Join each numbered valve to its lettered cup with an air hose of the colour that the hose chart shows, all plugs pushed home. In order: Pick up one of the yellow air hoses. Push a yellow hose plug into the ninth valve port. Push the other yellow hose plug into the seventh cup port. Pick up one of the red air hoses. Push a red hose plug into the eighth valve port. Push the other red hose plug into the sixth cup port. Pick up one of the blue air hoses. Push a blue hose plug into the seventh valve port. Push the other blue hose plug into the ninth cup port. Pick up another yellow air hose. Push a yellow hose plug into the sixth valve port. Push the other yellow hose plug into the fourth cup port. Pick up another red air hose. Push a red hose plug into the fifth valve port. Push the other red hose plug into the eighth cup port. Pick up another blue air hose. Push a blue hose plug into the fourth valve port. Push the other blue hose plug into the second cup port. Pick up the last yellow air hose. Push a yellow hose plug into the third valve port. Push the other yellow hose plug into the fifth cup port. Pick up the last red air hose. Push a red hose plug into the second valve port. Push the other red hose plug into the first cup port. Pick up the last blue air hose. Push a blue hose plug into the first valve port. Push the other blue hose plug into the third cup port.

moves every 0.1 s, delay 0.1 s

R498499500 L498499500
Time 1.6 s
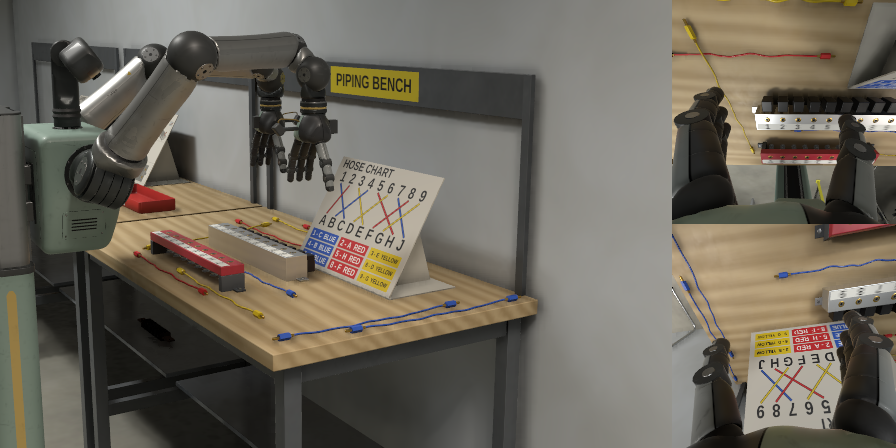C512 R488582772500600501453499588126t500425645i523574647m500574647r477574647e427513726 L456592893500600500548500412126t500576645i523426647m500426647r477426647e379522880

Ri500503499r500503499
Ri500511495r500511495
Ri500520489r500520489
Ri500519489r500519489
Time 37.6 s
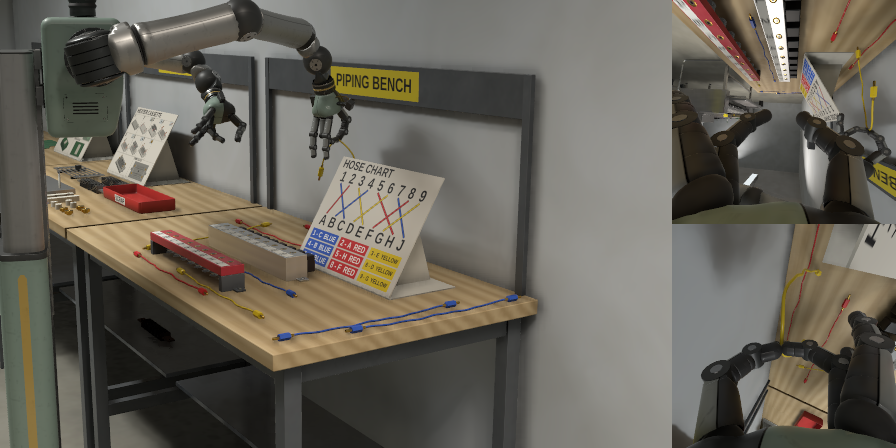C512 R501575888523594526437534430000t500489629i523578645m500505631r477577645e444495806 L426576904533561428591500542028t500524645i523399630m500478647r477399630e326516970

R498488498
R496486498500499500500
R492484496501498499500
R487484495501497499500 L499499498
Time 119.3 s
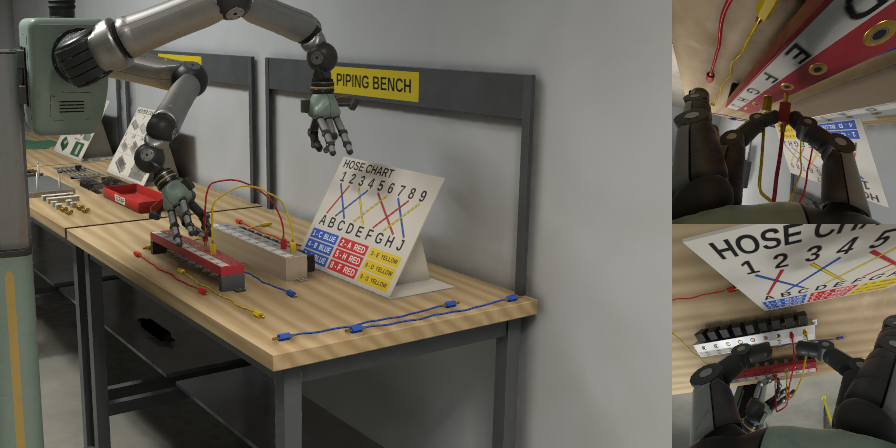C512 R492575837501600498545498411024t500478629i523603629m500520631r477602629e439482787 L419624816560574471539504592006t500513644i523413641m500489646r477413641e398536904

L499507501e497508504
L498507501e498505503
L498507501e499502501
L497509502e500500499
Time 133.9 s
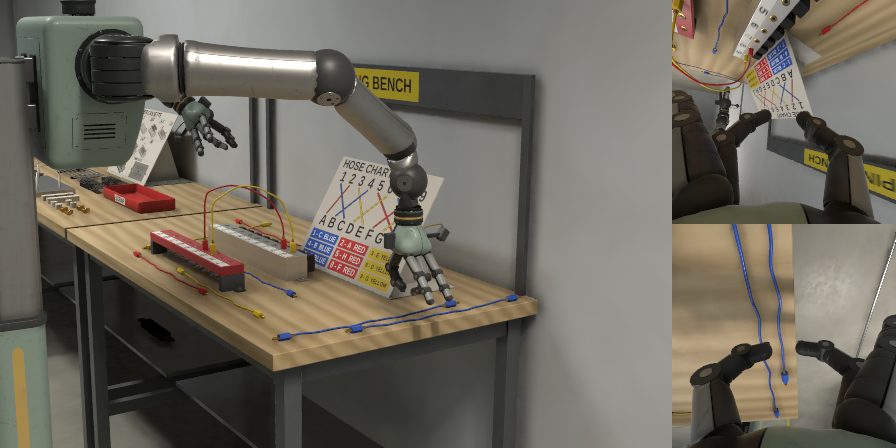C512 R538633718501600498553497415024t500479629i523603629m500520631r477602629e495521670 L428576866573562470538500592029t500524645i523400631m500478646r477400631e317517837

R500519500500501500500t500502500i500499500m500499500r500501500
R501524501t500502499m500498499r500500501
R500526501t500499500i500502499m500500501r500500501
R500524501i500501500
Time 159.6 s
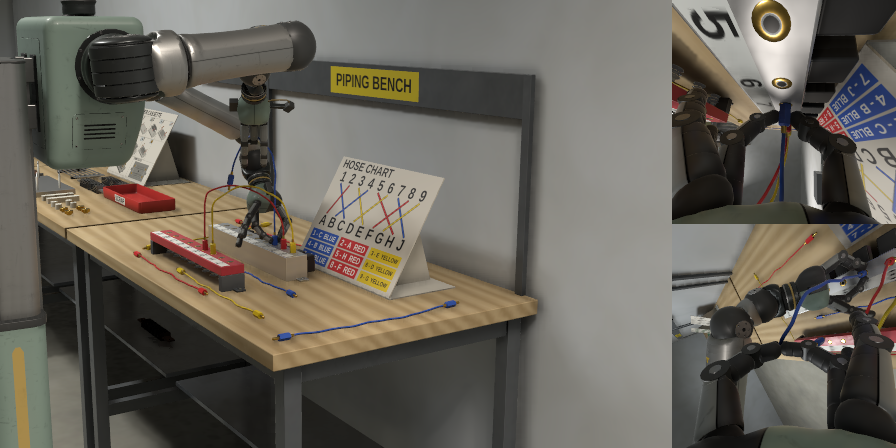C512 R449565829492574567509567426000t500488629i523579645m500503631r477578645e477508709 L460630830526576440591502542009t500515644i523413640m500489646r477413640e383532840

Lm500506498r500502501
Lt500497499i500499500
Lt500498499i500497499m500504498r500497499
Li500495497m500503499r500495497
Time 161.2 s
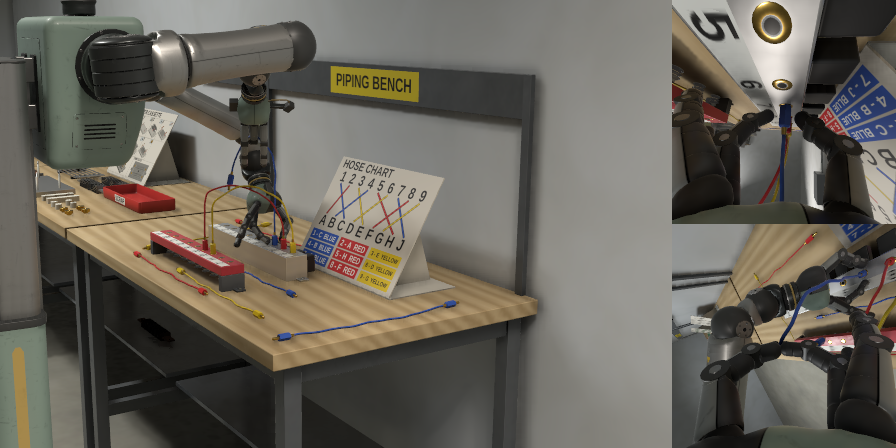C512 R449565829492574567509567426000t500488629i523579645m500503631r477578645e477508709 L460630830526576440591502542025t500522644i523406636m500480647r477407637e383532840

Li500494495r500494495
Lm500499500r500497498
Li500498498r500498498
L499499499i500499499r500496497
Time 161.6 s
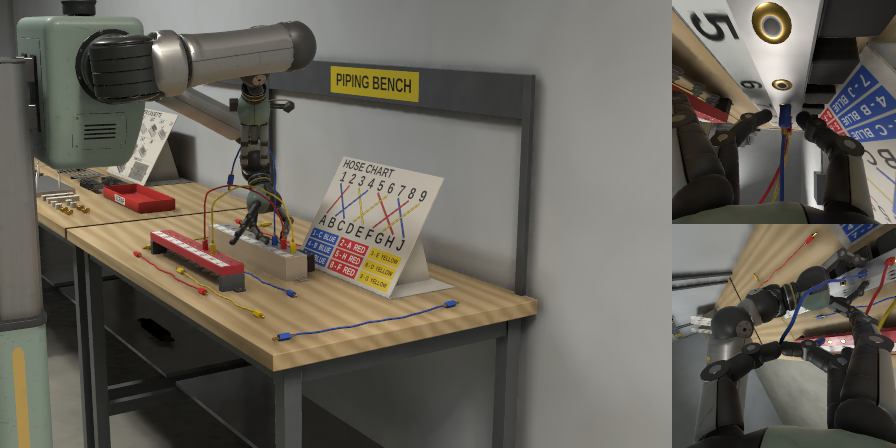C512 R449566829492574567509567426000t500488629i523579645m500503631r477578645e477508709 L460630830526576440591502542028t500524644i523398630m500478647r477400631e383532840

L498496501i500499499
L496491504
L493485510500499500500
L489481516500498500500
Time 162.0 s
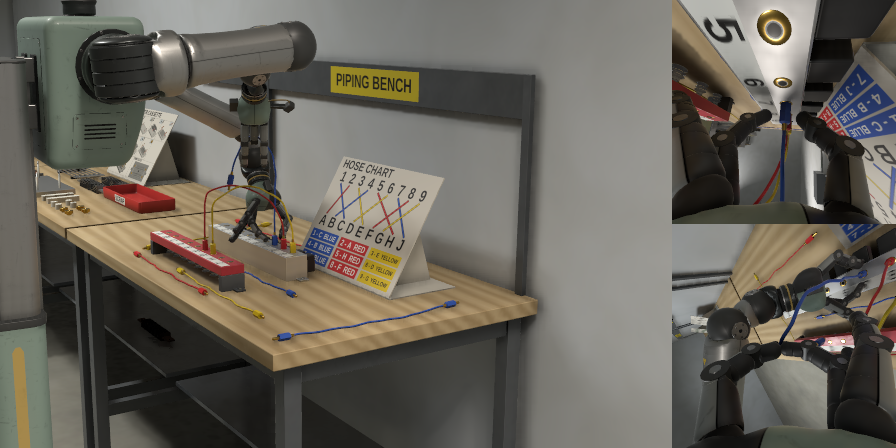C512 R449566829492574567509567426000t500488629i523579645m500503631r477578645e477508709 L459628832526576440591502542028t500524644i523399631m500478647r477399630e382531841

L481479520501495501500r500498498
L474477521501491503500
L466476519501488504500i500498498
L461475515501486504500
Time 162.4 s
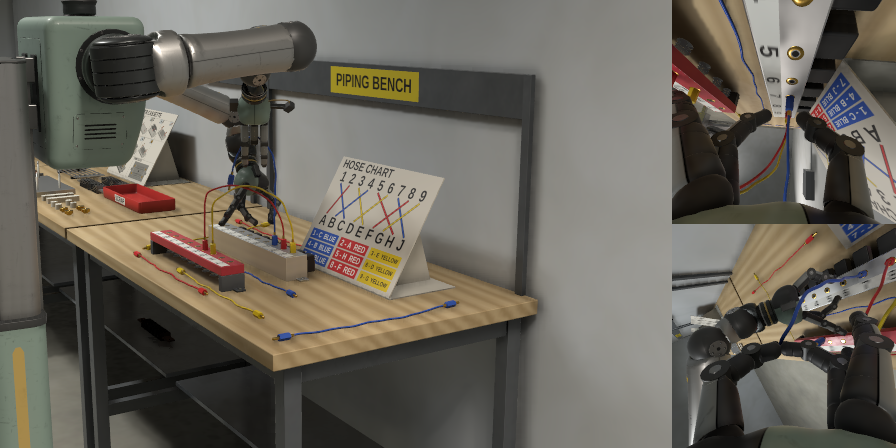C512 R449566829492574567509567426000t500488629i523579645m500503631r477578645e477508709 L451619841530577444586504551028t500524644i523399631m500478647r477399631e372526844

L460473508501484504500
L462470503501483504500i500497497
L467466496501483505500
L474463489501484505500
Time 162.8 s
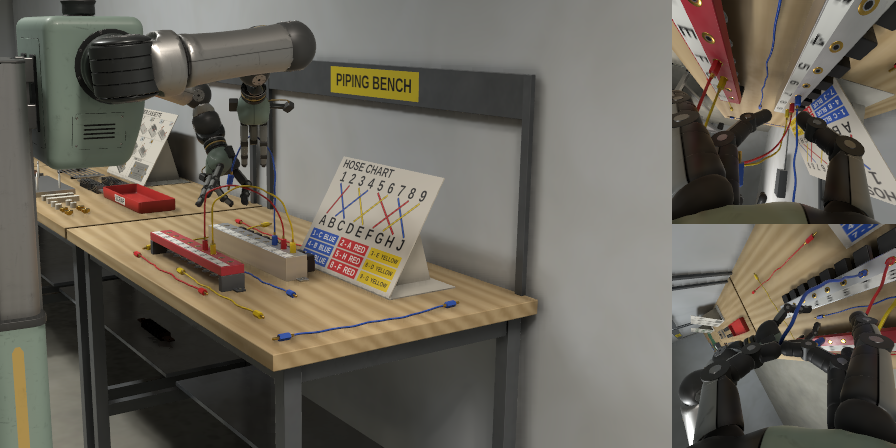C512 R449565829492574567509567426000t500488629i523579645m500503631r477578645e477508709 L434607845538580454570508571028t500524644i523399631m500478647r477399631e346521846

L483460482501484505500
L489458477501484505500
L493461477501485504500
L494466480501487504500
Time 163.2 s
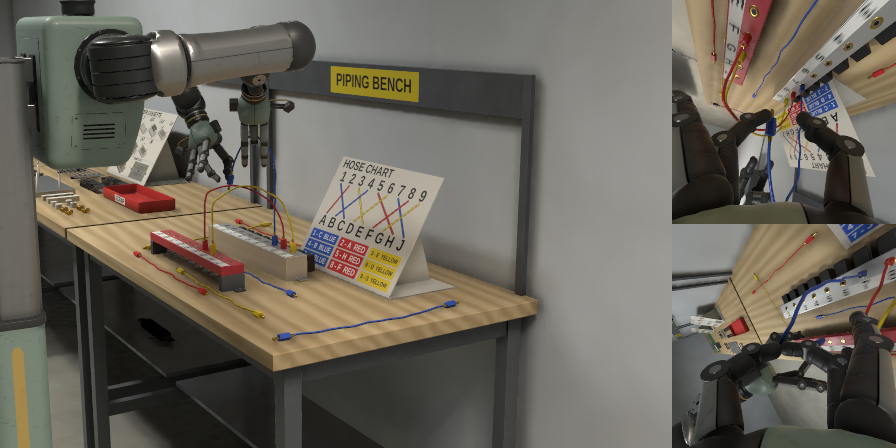C512 R449566829492574567509567426000t500488629i523579645m500503631r477578645e478508709 L427590837542584466549510586028t500524644i523399631m500478647r477399631e327517842

L496476485500491503500
L498485490500495502500
L499493495
hold
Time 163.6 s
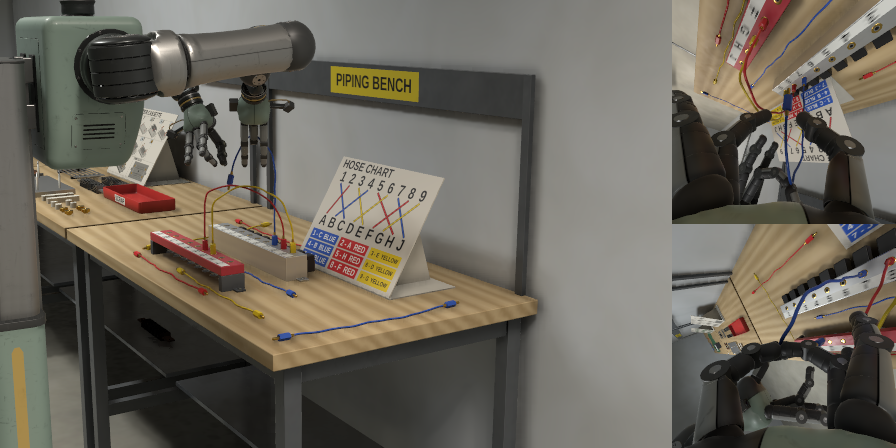C512 R449565829492574567509567426000t500488629i523579645m500503631r477578645e477508709 L426581832543586472538511592028t500524644i523399631m500478647r477399631e322516840

hold
hold
hold
hold
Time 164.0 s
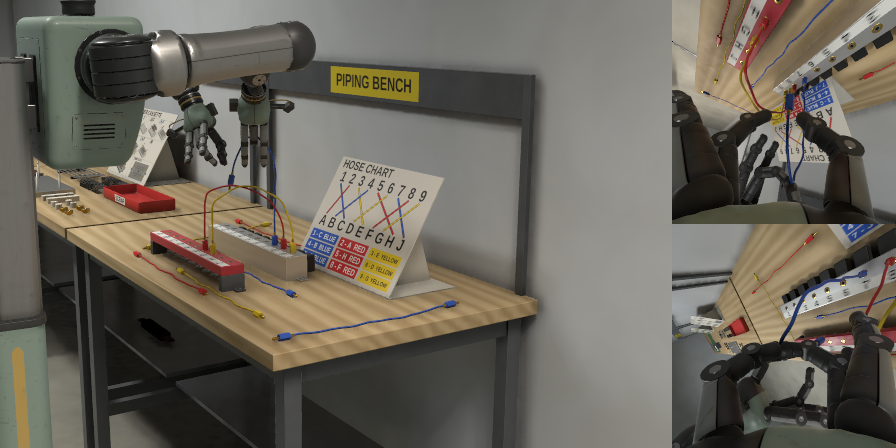C512 R449566829492574567509567426000t500488629i523579645m500503631r477578645e477508709 L426581832543586472538511592028t500524644i523399631m500478647r477399631e322516840

hold
hold
L499499498500499500500
hold
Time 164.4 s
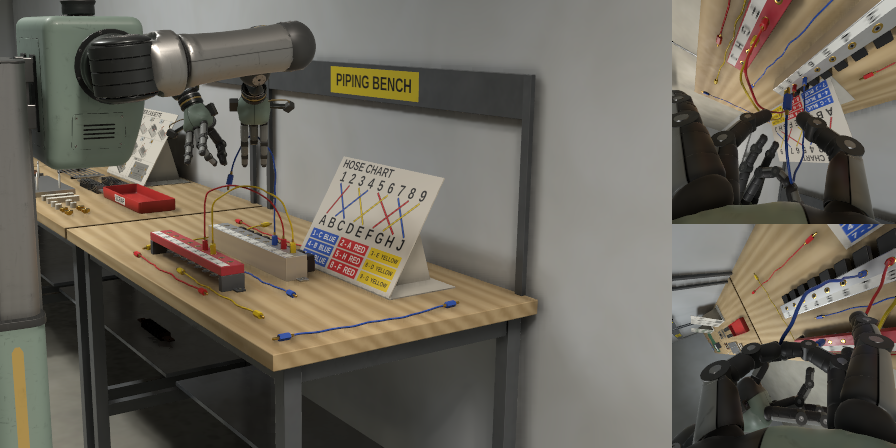C512 R449566829492574567509567426000t500488629i523579645m500503631r477578645e477508709 L426581832543586472538511592028t500524644i523399631m500478647r477399631e322516840

hold
hold
hold
L501501498501497500500
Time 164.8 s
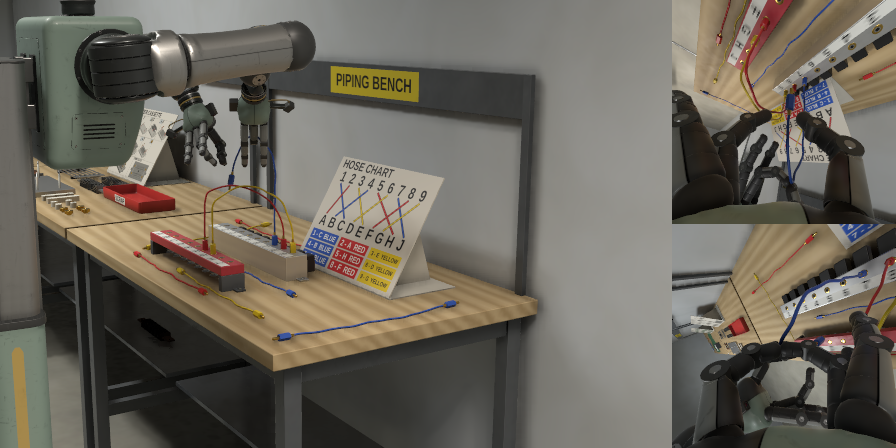C512 R449566829492574567509567426000t500488629i523579645m500503631r477578645e477508709 L426581832543586472537511592028t500524644i523399631m500478647r477399631e322516840

L503503496502492499500
L504506494504487499500
L505508492505484499500
L506509493505483499500
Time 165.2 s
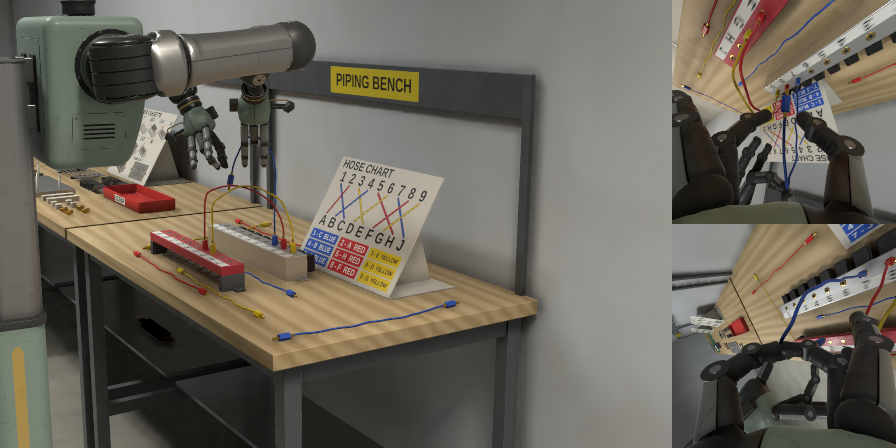C512 R449566829492574567509567426000t500488629i523579645m500503631r477578645e477508709 L428583831547586482524507597028t500524644i523399631m500478647r477399631e320516839

L506510494504485499500
L508510495503491499500
L510509496t500499501i500498498m500502500r500498498
L508507497500499500500t500496500m500505500
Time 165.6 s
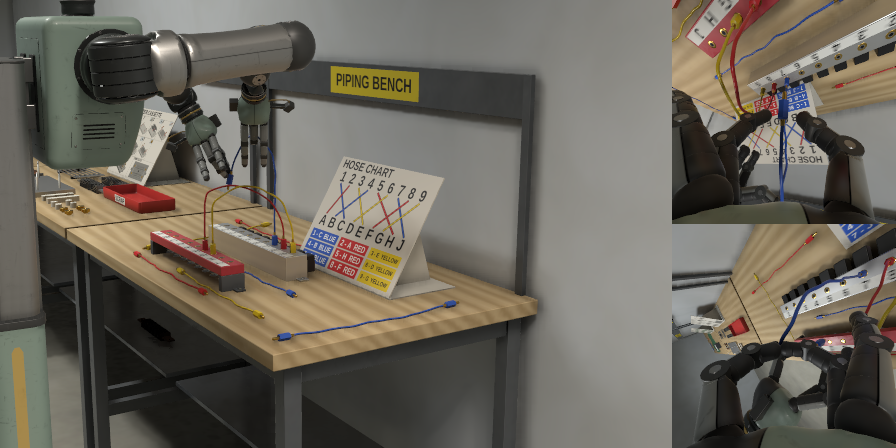C512 R449565829492574567509567426000t500488629i523579645m500503631r477578645e477508709 L431588829550586495506502600028t500524644i523399631m500478647r477399631e321517840

L506505498t500492500m500505500
Lt500495500m500505500
L500500498t500496500m500505500
Lm500502500
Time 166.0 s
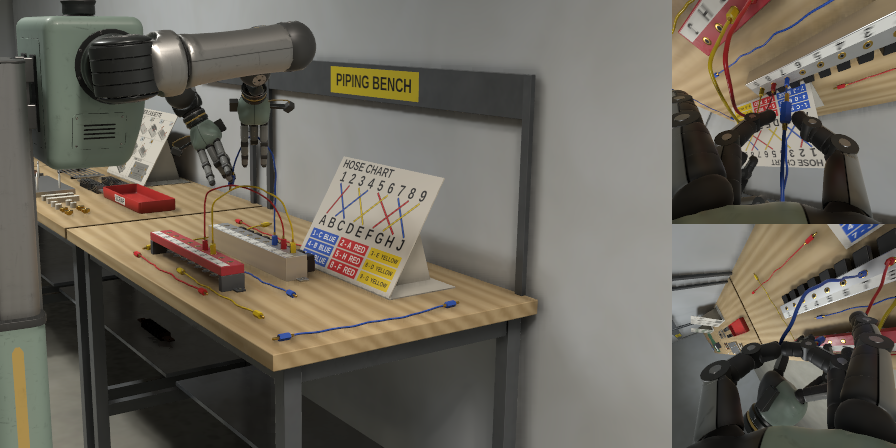C512 R449566829492574566509567426000t500488629i523579645m500503631r477578645e477508709 L433590829550586495506502600017t500518645i523400632m500483647r477400631e324517841

Lt500493498i500498499m500510496r500499499
Lt500499500i500497497m500501500r500498498
Li500498498m500500501
Lt500492497i500501501m500512495r500499499
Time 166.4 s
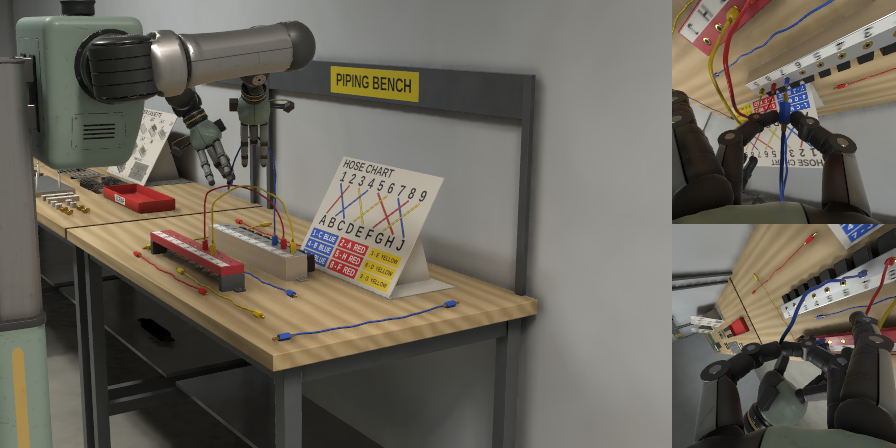C512 R449566829492574567509567426000t500488629i523579645m500503631r477578645e477508709 L433590829550586495506502600011t500516644i523399630m500487646r477400632e324517841

Lt500482492i500506505m500528485r500501501
Lt500475487m500535477r500504503
Li500506505m500534478r500506505
Lt500476487i500506505m500534478r500506505
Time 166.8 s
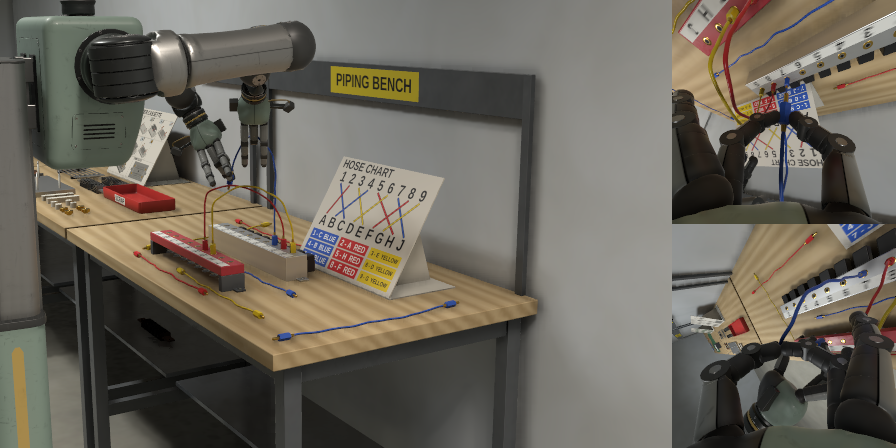C512 R449566829492574567509567426000t500488629i523579645m500503631r477578645e477508709 L433590829550586495506502600007t500513644i523403634m500489645r477404635e324517841

Li500507505r500507505
Lr500504503
Rm500493495
Rt500501498i500506497m500498497r500506497 Li500504503r500500499
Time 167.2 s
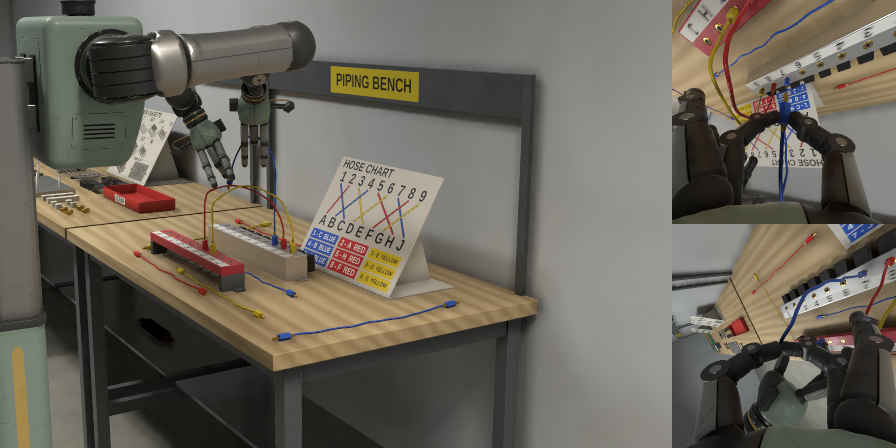C512 R449566829492574567509567426000t500488629i523579645m500503631r477578645e477508709 L433590829550586495506502600007t500513644i523411639m500489645r477411640e324517841

Rt500495499i500516490m500509499r500514493 Li500505503
Rt500491500i500517489m500515499r500519489 Li500503502r500501500
Rt500491501i500513491m500515501r500513491 Li500500499r500506503
Ri500511492r500510492 Li500501500r500507504
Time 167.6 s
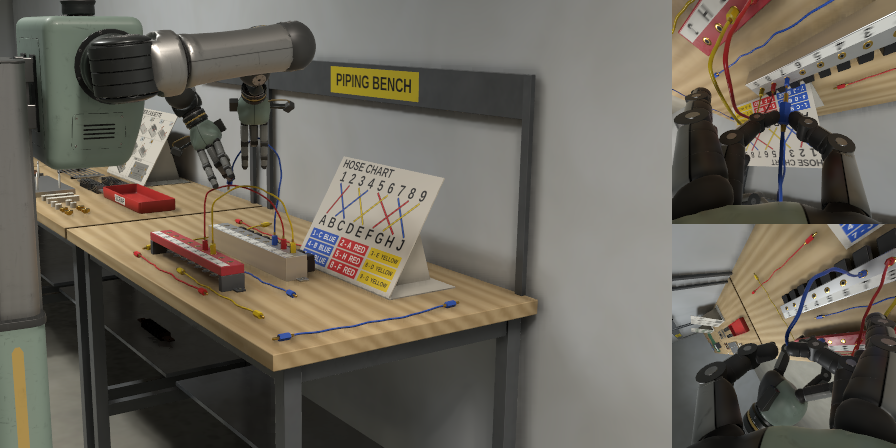C512 R449566829492574567509567426013t500483629i523594636m500513630r477594636e477508709 L433590829550586495506502600007t500513644i523414642m500489645r477412640e324517841

Rr500507494 Li500502501r500507504
Rt500498500i500504496m500502500 Li500505502r500505502
hold
Ri500501499 Li500504502r500503501
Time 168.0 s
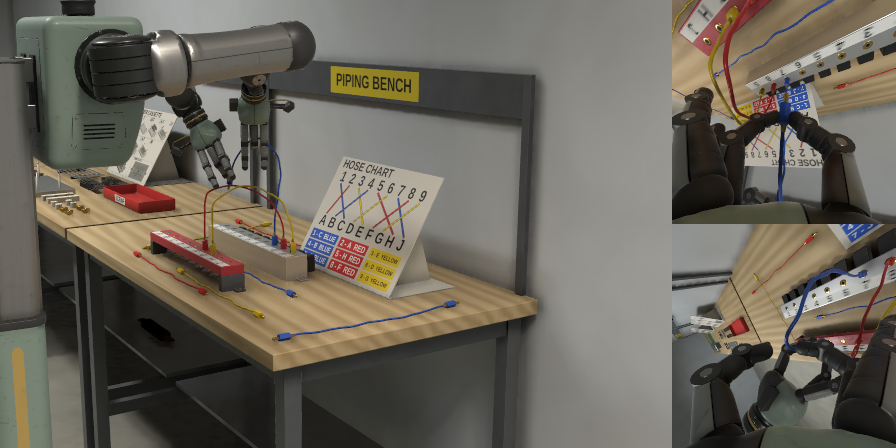C512 R449566829492574567509567426023t500479629i523601630m500520631r477602630e477508709 L433590829550586495506502600007t500513644i523418643m500489645r477421644e324517841

Ri500502498 Li500503502
hold
R500498497i500504496
R500495495i500504496
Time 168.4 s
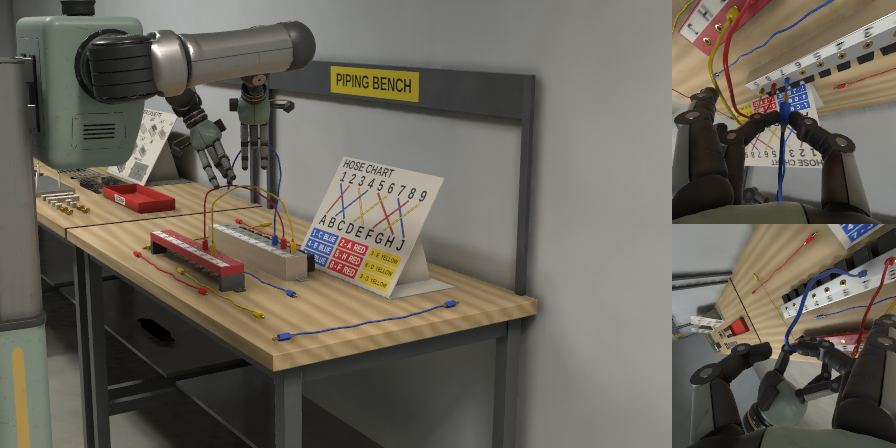C512 R449566829492574567509567426024t500478629i523599632m500520631r477602629e477508709 L433590829550586495506502600007t500513644i523421645m500489645r477422645e324517841

R501492491i500503498 L499498498
R502488483499501500500 L499494495
R504486474498502501500i500503497 L500488490500501499500
R506488465496504503500i500502498e512490480 L500480482500503498500
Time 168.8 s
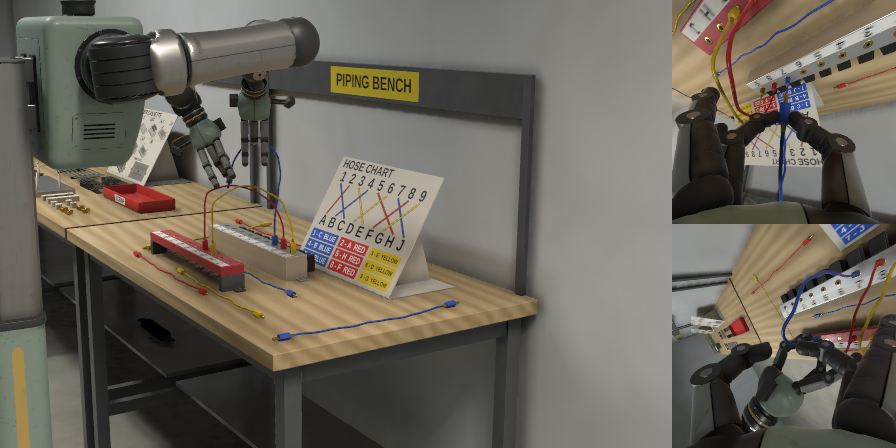C512 R450562824492575566508566426025t500478629i523601631m500520631r477602629e479506706 L433589828550586495506502600007t500513644i523422646m500489645r477423645e324517841

R509493457494507505500e514490475 L500472476500503498500
R511498452492509507500 L501468470500503497500
R512503450491509507500 L503468467499504497500
R512506449491510507500 L505480465499505497500
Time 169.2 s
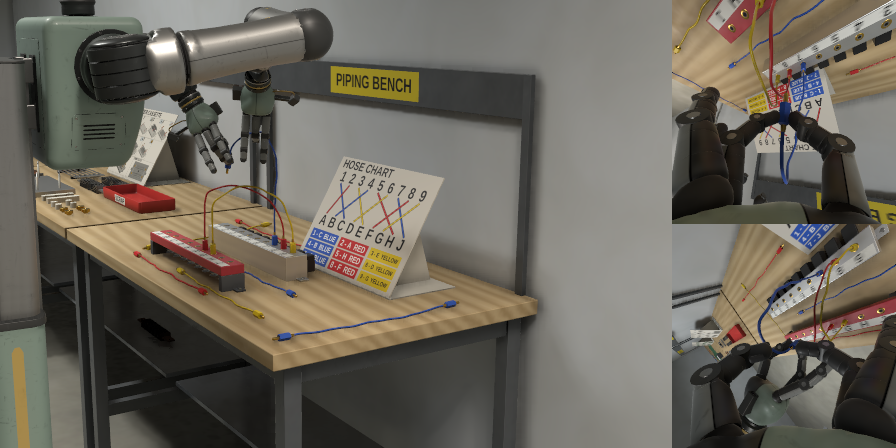C512 R454560805493580560494559420025t500478629i523603629m500520631r477602629e486502695 L434577818554584492511502599007t500513644i523422646m500489645r477423645e324516841

R512507449490511507500 L507496465499505497500
R512506450490511507500 L510513464499505496500
R512506450490511506500 L512526464499504496500
R512506448490511506500e508497470 L513533463499504496500e527504507
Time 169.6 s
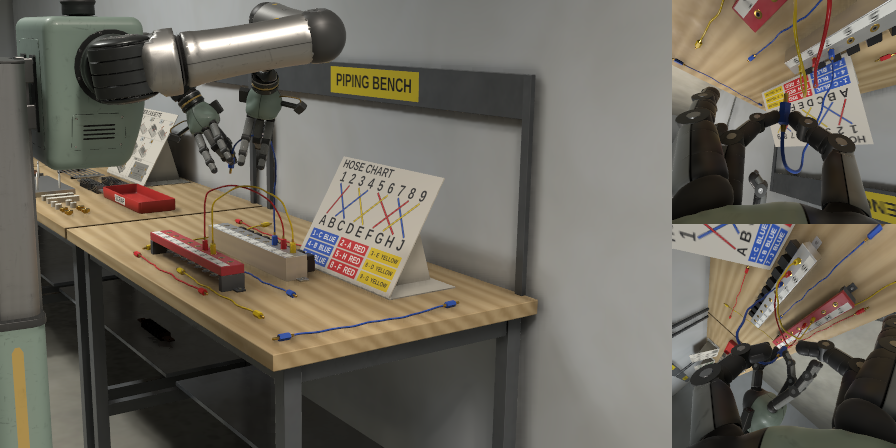C512 R460563784494587549475547415025t500478629i523603629m500520631r477602629e492503682 L438578802557581487518503598007t500513644i523422646m500489645r477423645e329515842

R512506448491512505500e505487467 L513536463499505496500
R512506448491512505500e503484466 L514535463500505496500
R511506449490512505500e501482467 L513536463499504496500
R512506449490512504500e500484467 L513535464499504496500
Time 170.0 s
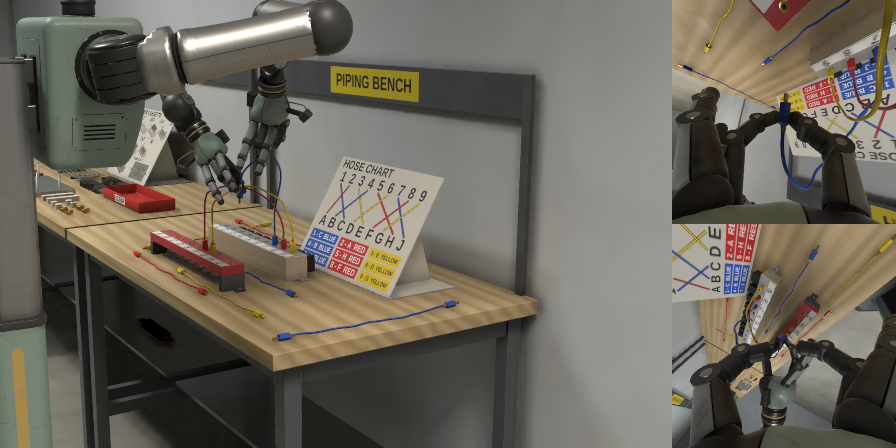C512 R465566761495592539457533416025t500478629i523603629m500520631r477602629e494499667 L444593787560578482525503597007t500513644i523422646m500489645r477423645e342519845

R512506449490512504500e497483468 L511535468499504496500
R512506449491512504500e496487467 L504530479499504497500
R512505449491512503500e495489468 L495525493500503498500
R511505449490513502500e495489468 L485519510500501498500
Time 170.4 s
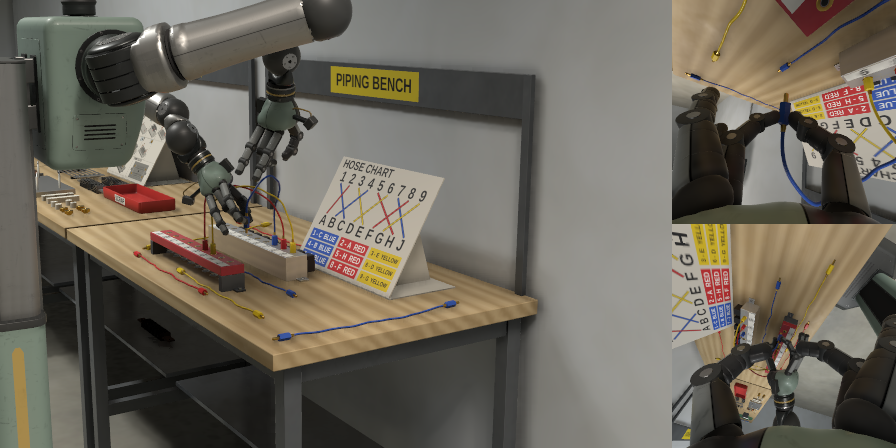C512 R471569739496596527440519422025t500478629i523603629m500520631r477602629e493492651 L448607776562575478530503595007t500513644i523422646m500489645r477423645e353528845

R511505450491513502500e491487472 L478515522500501498500
R511506450491513502500e491489470 L477516525
R511506450491512501500e490490471 L482518521
R513507450491512501500e488489474 L490519513
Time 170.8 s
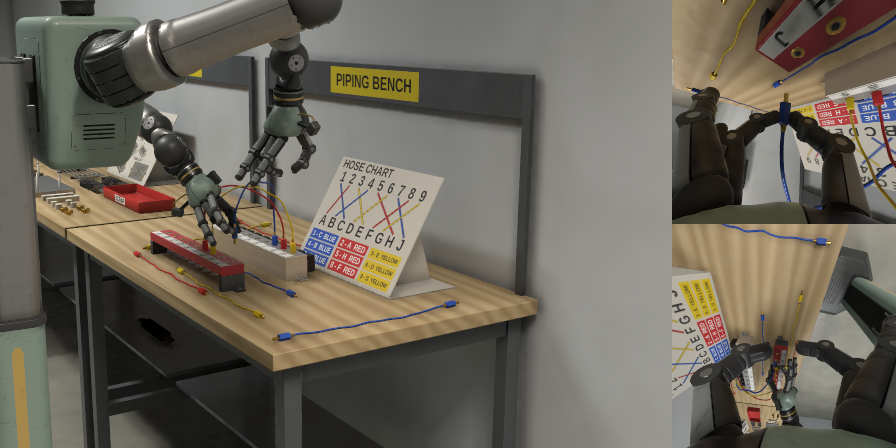C512 R476572717497599515425507434025t500478629i523603629m500520631r477602629e490487637 L439615785563574477531502595007t500513644i523422646m500489645r477423645e340529844

R513507450491513501500e487488475 L496519505
R512505455492512500500e489492479 L498515500
R509504461493510500500 L499509500
R505503472494507500500 L499504499
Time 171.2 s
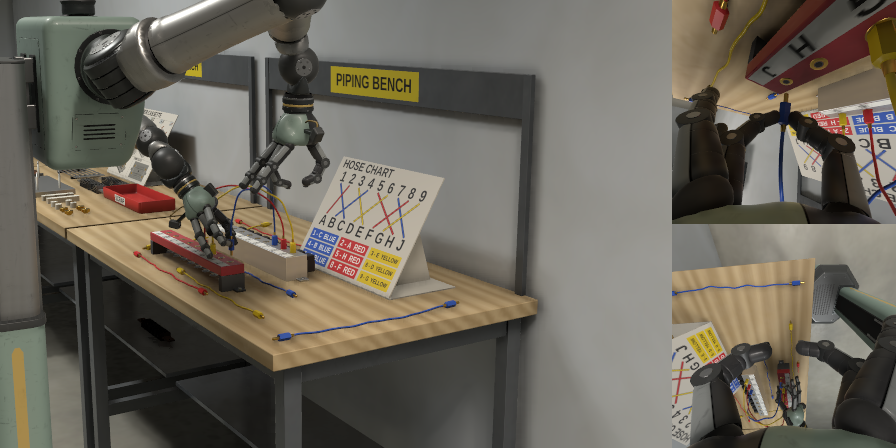C512 R482575697497600503414500448025t500478629i523603629m500520631r477602629e484483625 L437622787563574477531503595007t500513644i523422646m500489645r477423645e338530844

R503501483496504499500
R501500493498502499500
hold
Lt500476487i500499499m500534479
